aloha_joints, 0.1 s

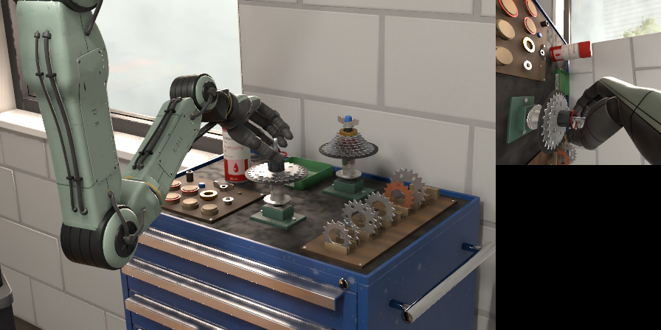R joints -36 -2 124 -13 -63 -41, 546 257 145, 67 -25 -70, 45 89 11, 36, tips 19 27 149, 27 84 150, 5 82 149, -16 78 145. Torso joints 820. Base. Camera -190 -1109 656, 42 85 -33, 89 -45 -5
[-0.631, -0.030, 2.163, -0.230, -1.104, -0.718, 0.32, 0.019, 0.027, 0.149, 0.027, 0.084, 0.150, 0.005, 0.082, 0.149, -0.016, 0.078, 0.145, 0.820, 0.000, 0.000, 0.000]

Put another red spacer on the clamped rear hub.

[-0.637, -0.033, 2.163, -0.236, -1.102, -0.713, 0.19, 0.020, 0.033, 0.148, 0.027, 0.079, 0.149, 0.005, 0.082, 0.149, -0.016, 0.078, 0.146, 0.820, 0.000, 0.000, 0.000]
